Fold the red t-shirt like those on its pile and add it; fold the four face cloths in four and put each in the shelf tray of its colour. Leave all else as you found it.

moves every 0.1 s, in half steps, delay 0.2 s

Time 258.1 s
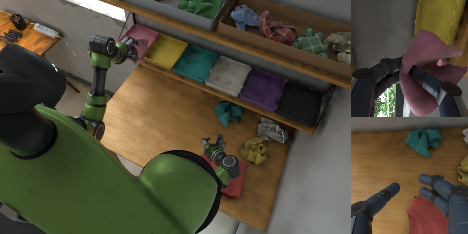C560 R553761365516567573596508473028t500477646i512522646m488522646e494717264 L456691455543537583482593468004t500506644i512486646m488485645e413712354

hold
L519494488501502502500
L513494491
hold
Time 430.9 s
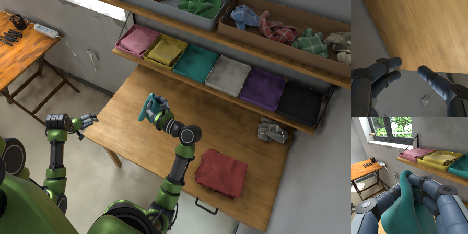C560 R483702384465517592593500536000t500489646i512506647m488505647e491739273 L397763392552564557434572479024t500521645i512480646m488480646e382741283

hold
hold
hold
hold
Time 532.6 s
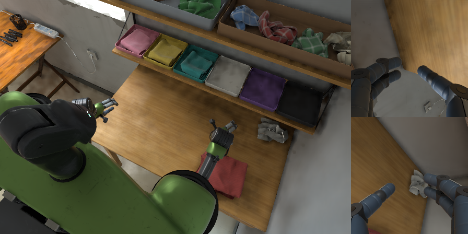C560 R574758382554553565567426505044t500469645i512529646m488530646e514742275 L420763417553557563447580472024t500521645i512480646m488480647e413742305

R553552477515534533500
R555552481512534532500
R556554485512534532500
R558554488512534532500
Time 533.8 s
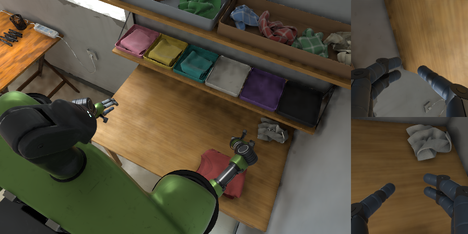C560 R603786375553570548581476447044t500469645i512529646m488530646e524741280 L420763417553557563447580472024t500521645i512480646m488480647e413742305

hold
hold
hold
hold
R498498501
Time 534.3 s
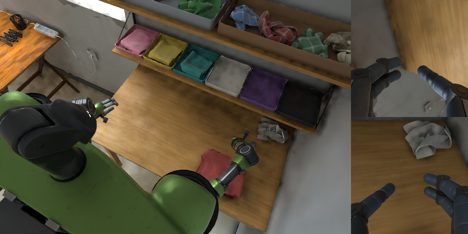C560 R604787375552571548580478444044t500469645i512529646m488530646e525741281 L420763417553557563447580472024t500521645i512480646m488480647e413742304

hold
R498498501
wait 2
B502496500
B507485500
B514471500
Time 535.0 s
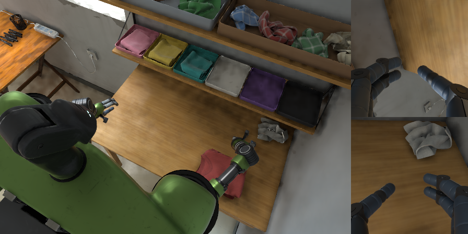C560 R604787375552571548580478444044t500469645i512529646m488530646e525740281 L420763417553557563447580472024t500521645i512480646m488480647e413742305

B520459500
B523453500
B523455500
B518465500
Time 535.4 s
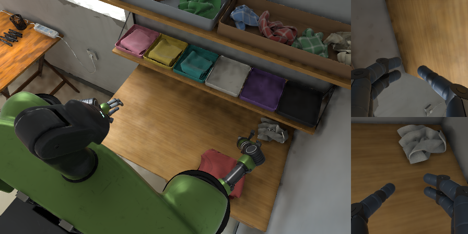C560 R614786375552571548580478444044t500469645i512529646m488530646e536740281 L431763416553557563448581472024t500521645i512480646m488480647e424742304

B510480500
hold
hold
hold
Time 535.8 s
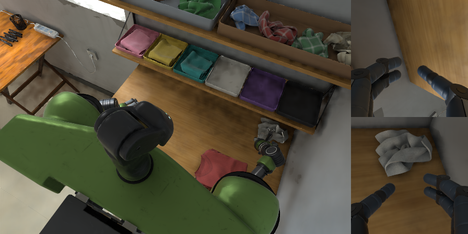C560 R634788375551571548580479444044t500469645i512529646m488530646e553741280 L451763416552557563447580472024t500521645i512480646m488480647e441742304

hold
hold
hold
hold
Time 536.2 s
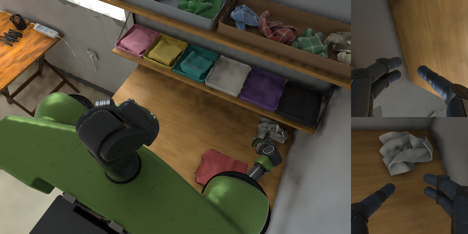C560 R630786375552571548580478445044t500469645i512529646m488530646e552740280 L447763416553557563448580472024t500521645i512480646m488480647e441742304

hold
hold
hold
hold
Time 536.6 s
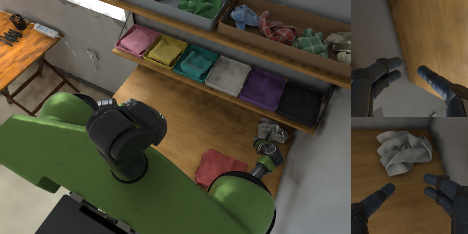C560 R632787375552571548580479444044t500469645i512529646m488530646e553740280 L449763416553557563447580472024t500521645i512480646m488480647e441742304

hold
hold
R500502500501502502500
R501504504503502503500
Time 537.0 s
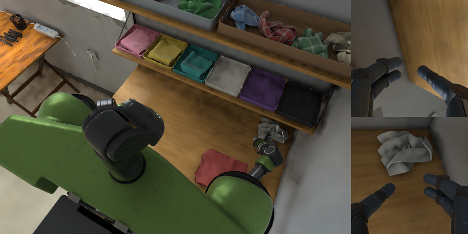C560 R632787375552571548580478444044t500469645i512529646m488530646e553740281 L448763416553557563447580472024t500521645i512480646m488480647e441742304

R504508505503504503500
R505508507503504503500
R507510506503504503500
R507508506503502503500
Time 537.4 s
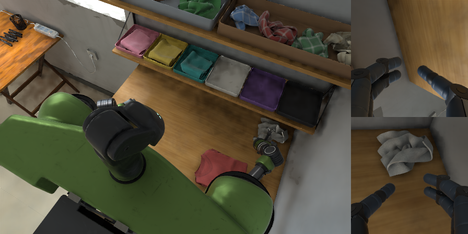C560 R632788375552571548580480443044t500469645i512529646m488530646e553740281 L448763416553557563447580472024t500521645i512480646m488480647e441742304

R506508504503502503500
R504508505504504505500
R504508505504504505500
R505510507504504505500
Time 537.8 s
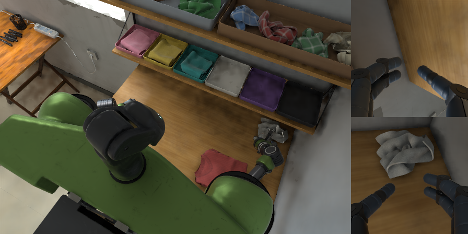C560 R633790377551571548579483442044t500469645i512529646m488530646e554740282 L448763416553557563447580472024t500521645i512480646m488480647e441742304

R505510507503502503500
R505510507503504503500
R505508507503504503500
R505508507503504503500
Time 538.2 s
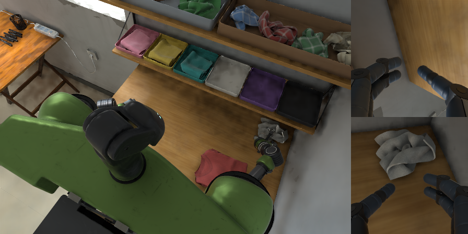C560 R634792378550572549578486439044t500469645i512529646m488530646e556739283 L448763416553557563447580472024t500521645i512480646m488480647e441742304

R503510507503502503500
R503510507503502503500
R505510507504504505500
R505508507
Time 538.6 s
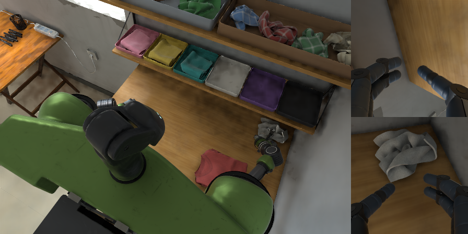C560 R635793379550572549577489438044t500469645i512529646m488530646e557739284 L448763416553557563447580472024t500521645i512480646m488480647e441742304

R505508507503504503500
R505508507505502502500
R505510507505504502500
R506510504504504505500
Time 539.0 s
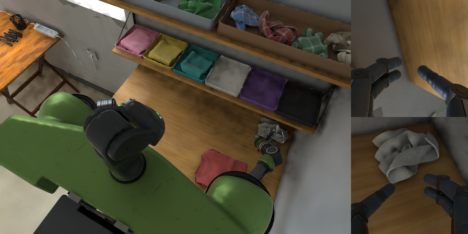C560 R636795381549572549576491436044t500469645i512529646m488530646e558738286 L448763416553557563447580472024t500521645i512480646m488480647e441742304

R504510505
R505508507503502503500
R505508507503502503500
R505508507503504503500
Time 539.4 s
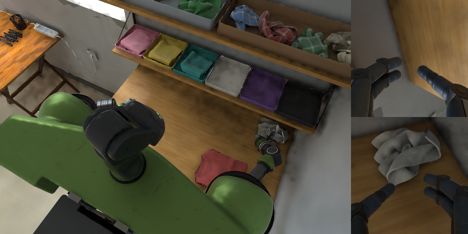C560 R637797382549572550575495434044t500469645i512529646m488530646e560738287 L448763416553557563447580472024t500521645i512480646m488480647e441742304

R504510505504504505500
R504510505
R505510507503504503500
R507508506503504503500
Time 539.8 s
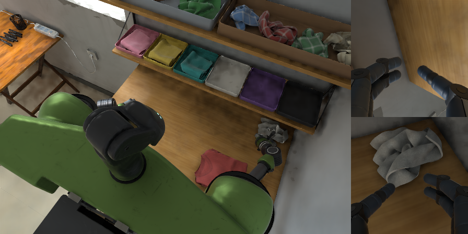C560 R638799384548572550574497433044t500469645i512529646m488530646e561737288 L448763416553557563447580472024t500521645i512480646m488480647e441742304

R505510507503504503500
R505510507503502503500
R504510505503502503500
R504510505
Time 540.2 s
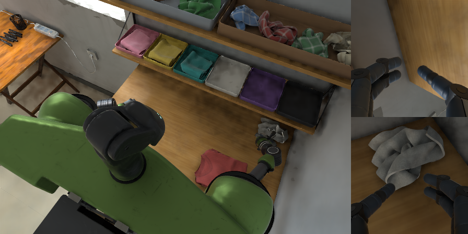C560 R639801385548572551573500431044t500469645i512529646m488530646e563736289 L448763416553557563447580472024t500521645i512480646m488480647e441742304

R504508505
R505508507
R505508507
R504510505
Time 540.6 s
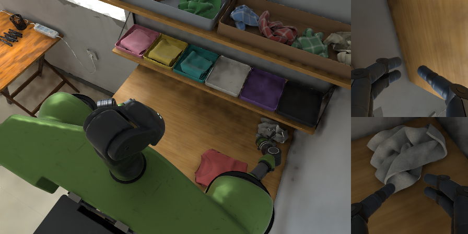C560 R640803386547572551572502431044t500469645i512529646m488530646e565735291 L448763416553557563447580472024t500521645i512480646m488480647e441742304

R504510505
R504510505
R507508506
R506510504
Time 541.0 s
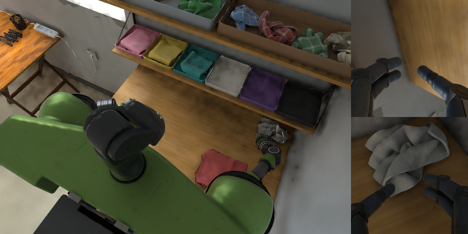C560 R641805387547572551572502431044t500469645i512529646m488530646e567734293 L448763416553557563447580472024t500521645i512480646m488480647e441742304

R507508506
R506508504
R504510505
R504510505
